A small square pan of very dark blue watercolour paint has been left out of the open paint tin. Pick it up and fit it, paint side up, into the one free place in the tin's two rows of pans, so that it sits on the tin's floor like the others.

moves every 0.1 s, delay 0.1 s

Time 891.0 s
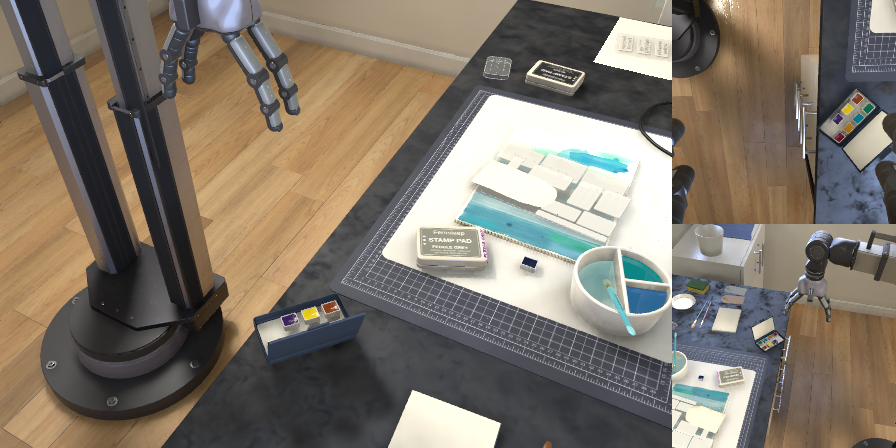C543 R468596406500600500588500453126t518426647i518574647m482574647r482426647e448534422

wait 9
R502500500500501500500
R509500500500504500500t500506500i500494500m500494500r500506500
R518500500500509500500t500512500i500489500m500489500r500511500
R529500499500514500500t500511500i500489500m500489500r500511500
R537500499500517500500t500509499i500489499m500489499r500511499
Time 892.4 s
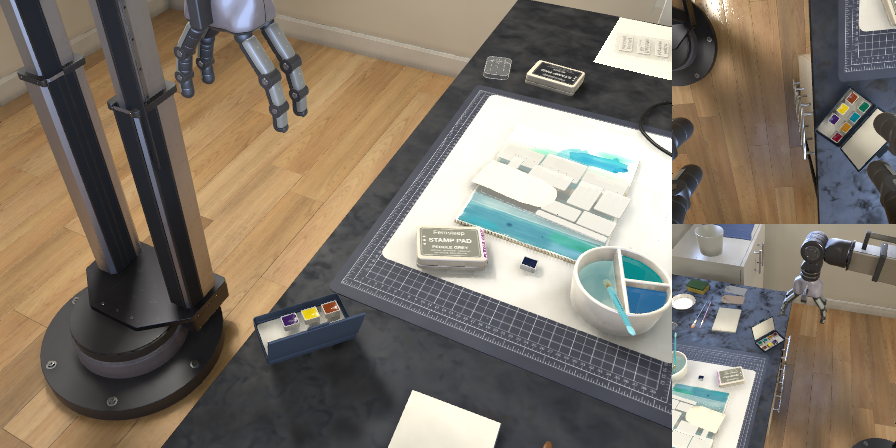C543 R473596406500600500583500445115t518435647i518565647m482565647r482435647e452534422

R540500499500519500500t500506500i500489500m500489500r500511500
R541500499500519500500t500505500i500489500m500489500r500511500
R540500499500519500500t500506500i500488500m500488500r500512500
R540500499500519499500t500507500i500489498m500489498r500511498
R540500499500519499500t500508500i500489494m500489494r500511494
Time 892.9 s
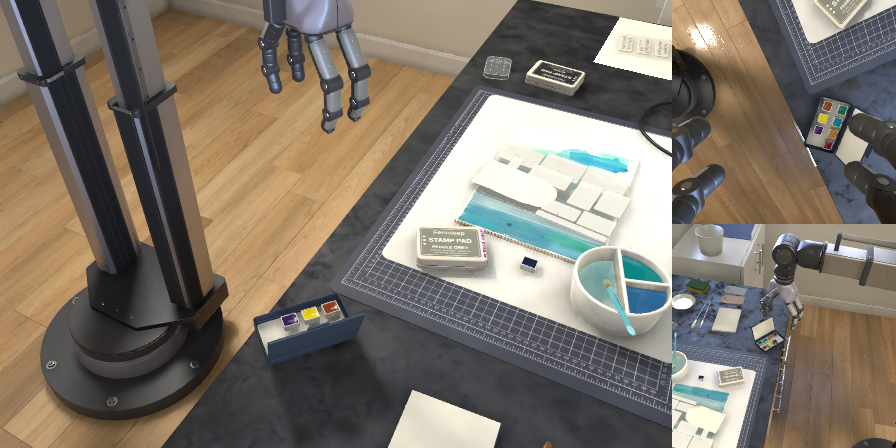C543 R495596406499600500559500419088t518445647i518549647m482549647r482451647e472534420

R539500499500519500500t500508500i500488488m500488488r500512488
R540500499500519500500t500508498i500487486m500487486r500513486
R540500499500519499500t500509494i500489489m500489489r500511489
R539500499500519499500t500509491i500490495m500490495r500510495
R540500499500519500500t500510488i500490498m500490498r500510498
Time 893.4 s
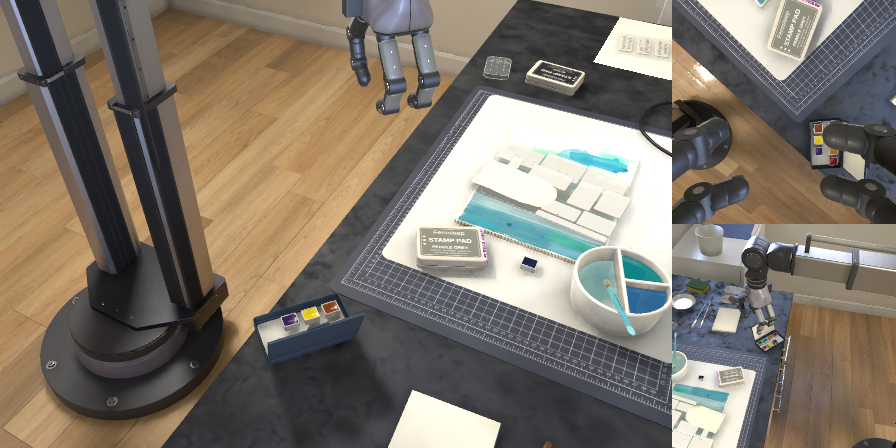C543 R516596406500600500527500404055t518459643i518530631m482530631r482470631e492534418

R540500499500519500500t500511490i500495500m500495500r500505500
R540500499500519500500t500510493i500495500m500495500r500505500
R539500499500519500500t500508497
R540500499500519499500t500508499
R540500499500519499500t500503499i500499499m500499499r500501499
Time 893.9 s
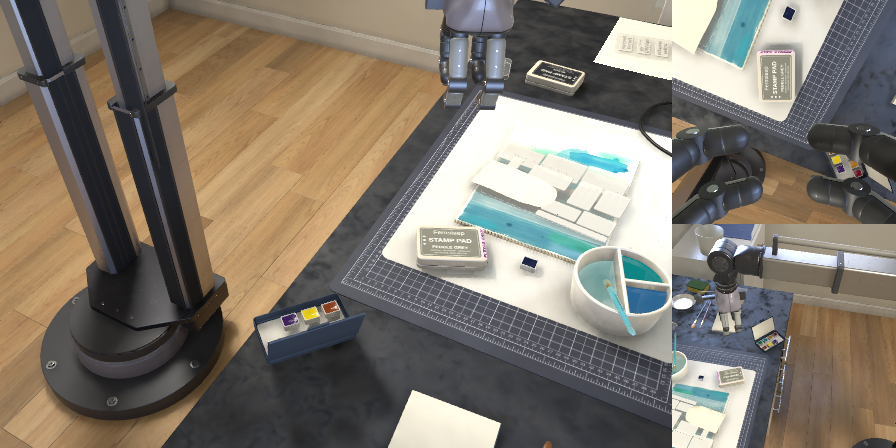C543 R537596405499600500492500400032t518474631i518521631m482521631r482479631e513534417

R539500499500519500500t500505498i500494497m500494497r500506497
R540500499500519500500t500503500i500499500m500499500r500501500
R539500499500518500500t500502499i500495499m500495499r500505499
R530500500500514500500t500501501i500502502m500502502r500498502
R521500500500510499500i500502501m500502501r500498501
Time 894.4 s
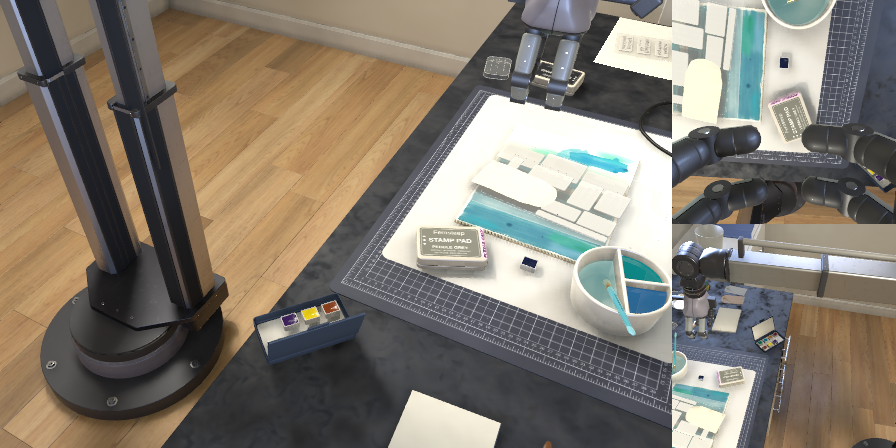C543 R558596405499600500459500409022t518479630i518518630m482518630r482482630e534534415

R510500500500506499500
hold
R500500500
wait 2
R500503499
R500507499e500507500
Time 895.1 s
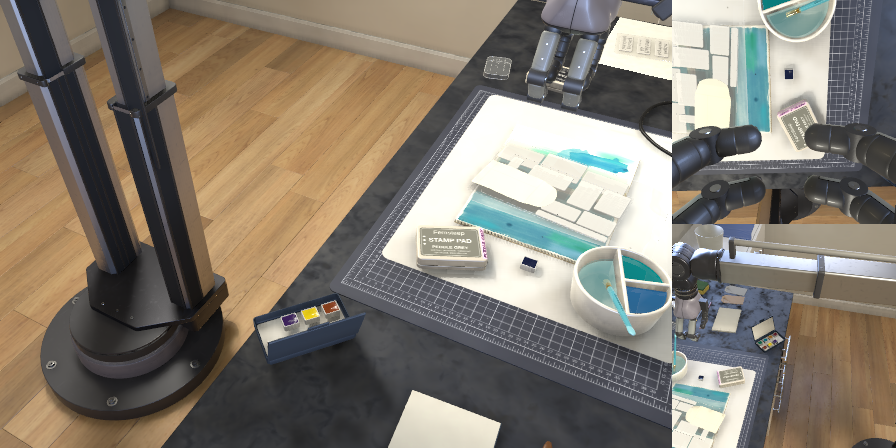C543 R562596405500600500452500412024t518480631i518520631m482520631r482480631e539534415

R500513500e500513500
R500518500e500518501
R500522500e500521500
R500526500e500523500
R500530500e500522500
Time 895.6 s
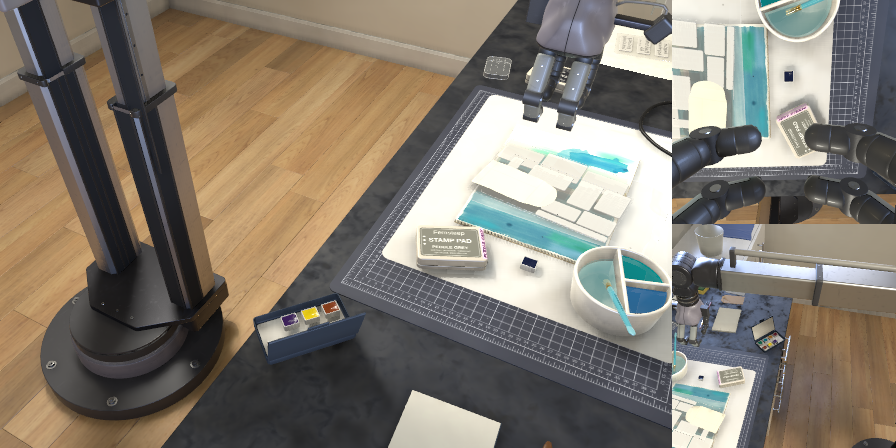C543 R562603405500600500452500412024t518480631i518520631m482520631r482480631e539542415

R500528500e500522500
R500529500e500522500
R500528500e500522500
R500529500e500522500
R500530500e500523500
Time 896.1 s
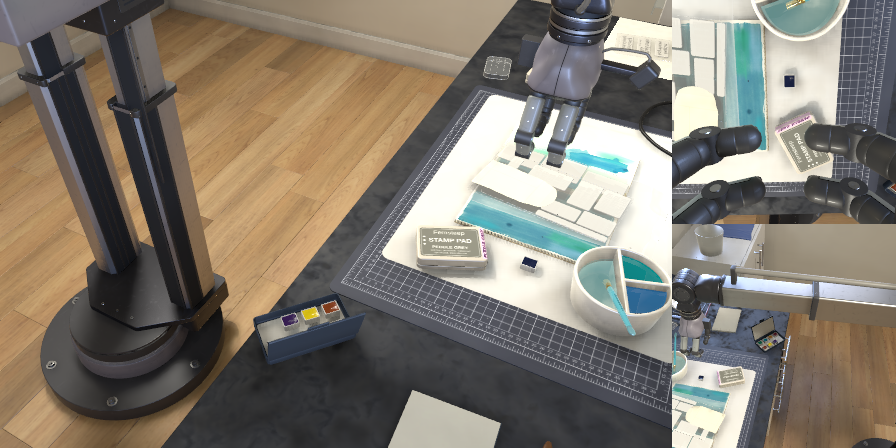C543 R562615405500600500452500412024t518480631i518520631m482520631r482480631e539554415

R500530500e500523500
R500528500e500522500
R500529500e500523500
R500530500e500523500
R500529500e500522500
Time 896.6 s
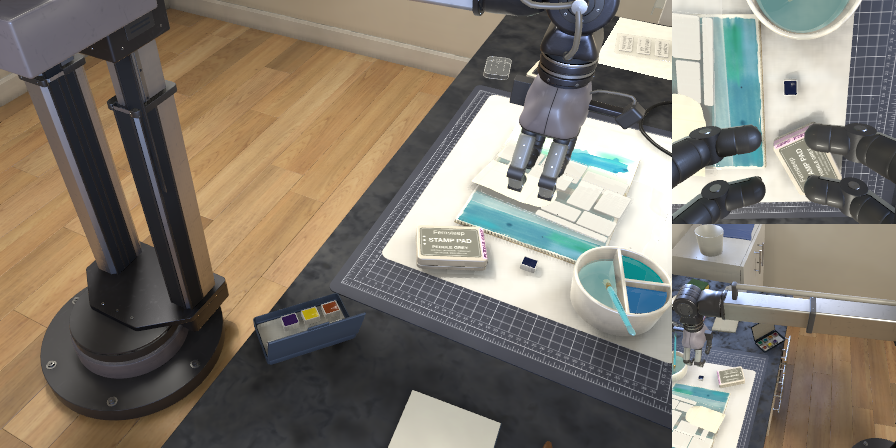C543 R562628405500600500452500412024t518480631i518520631m482520631r482480631e539567415

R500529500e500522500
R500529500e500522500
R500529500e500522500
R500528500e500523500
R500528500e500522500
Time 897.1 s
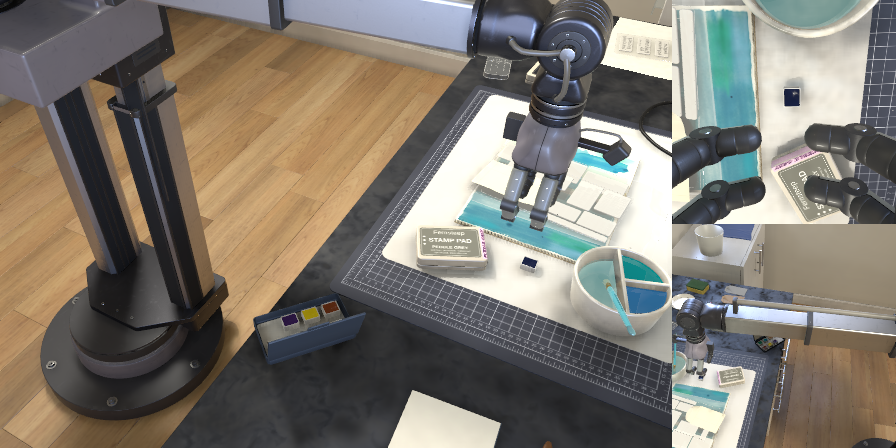C543 R562641405500600500452500412024t518480631i518520631m482520631r482480631e539579415

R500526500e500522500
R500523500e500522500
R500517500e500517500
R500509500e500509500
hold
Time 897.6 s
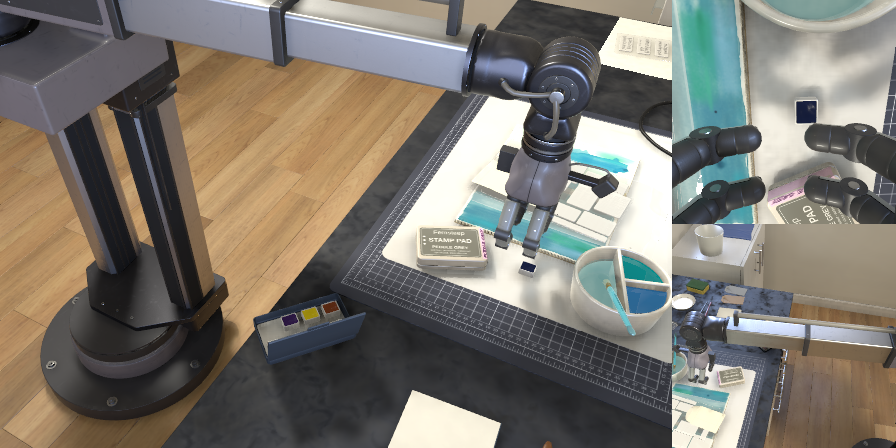C543 R562652405500600500452500412024t518480631i518520631m482520631r482480631e539591415

hold
hold
R497500493500498500500
R493500486500496500500
R490500478500495500500
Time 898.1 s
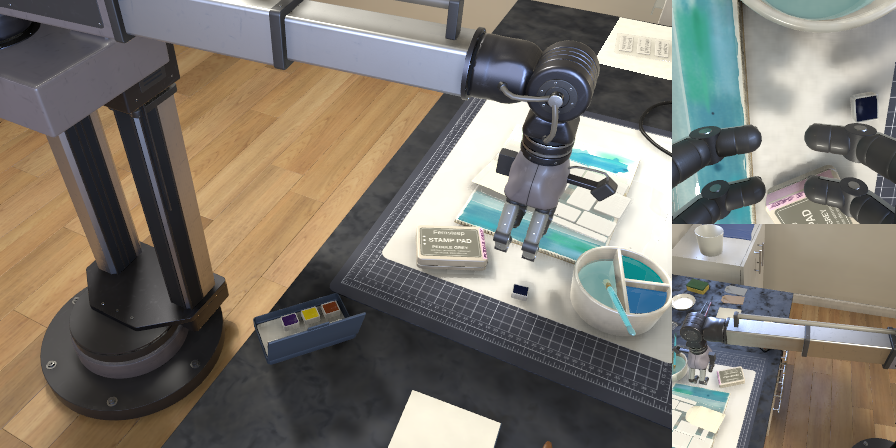C543 R562653404500600500453500412024t518480631i518520631m482520631r482480631e539591414

R489500475500494500500
R490500477500495500500
R492500484500496500500
R496500492
hold
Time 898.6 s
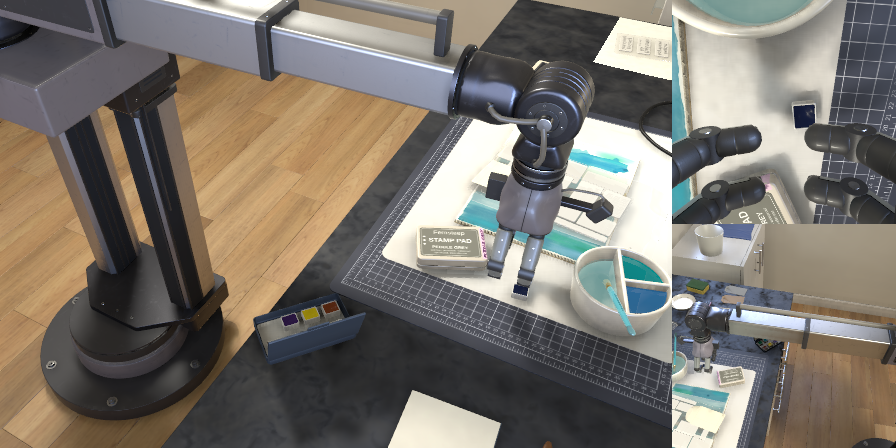C543 R557653393500600500461500408024t518480631i518520631m482520631r482480631e534591404

hold
hold
R497500495499497500500
R495500490499495500500
R496500491500496500500
hold
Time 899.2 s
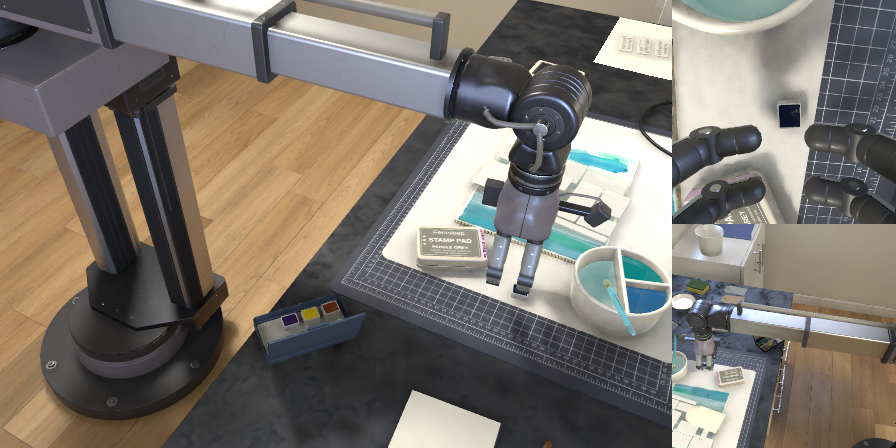C543 R555653390500600499466500406024t518480631i518520631m482520631r482480631e533591402

hold
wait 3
R500501500
hold
R500502500
R500502500
